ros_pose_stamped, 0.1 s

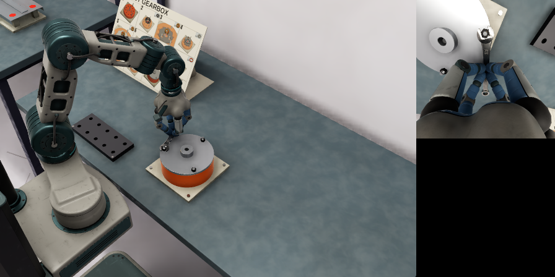R 438 18 956, 0 1 -100, 41 91 1, 7, tips 0 -13 157, 14 0 158, 0 13 158, -12 0 158. Base. Camera -243 -740 1966, 52 46 -72, 67 -74 0
pose: {position: {x: 0.4377, y: 0.0181, z: 0.9556}, orientation: {x: -0.209, y: -0.978, z: -0.003, w: 0.002}}
gripper: {position: 0.0068}
thumb: {thumb_x: 0.0000, thumb_y: -0.0126, thumb_z: 0.1573}
index: {index_x: 0.0136, index_y: 0.0000, index_z: 0.1581}
middle: {middle_x: 0.0000, middle_y: 0.0132, middle_z: 0.1576}
ring: {ring_x: -0.0122, ring_y: 0.0000, ring_z: 0.1579}
base: {forward: 0.0000, left: 0.0000, turn_left: 0.000}

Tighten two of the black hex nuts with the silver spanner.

pose: {position: {x: 0.4400, y: 0.0224, z: 0.9560}, orientation: {x: -0.193, y: -0.981, z: 0.003, w: 0.001}}
gripper: {position: 0.0000}
thumb: {thumb_x: 0.0000, thumb_y: 0.0088, thumb_z: 0.1438}
index: {index_x: -0.0200, index_y: 0.0000, index_z: 0.1345}
middle: {middle_x: 0.0000, middle_y: -0.0181, middle_z: 0.1358}
ring: {ring_x: 0.0197, ring_y: 0.0000, ring_z: 0.1349}
